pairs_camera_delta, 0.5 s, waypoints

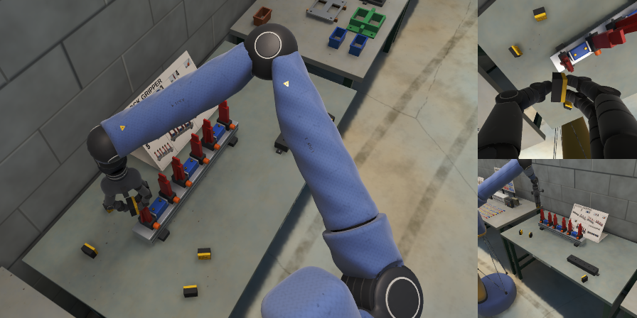R -331 140 1234, -1 58 82, 90 -34 25, 19, tips 0 -19 176, 15 22 177, -15 22 178. Base. Camera 1379, 0 -57 -82

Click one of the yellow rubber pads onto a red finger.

position x=+12 y=-31 z=+28 rotation rx=+0.0 ry=-19.9 rz=-27.5 grip=-14 thumb thumb_x=+0 thumb_y=+27 thumb_z=-13 index index_x=+0 index_y=-20 index_z=-7 middle middle_x=+0 middle_y=-20 middle_z=-8 | base forward=+0 left=+0 turn_left=+0.0
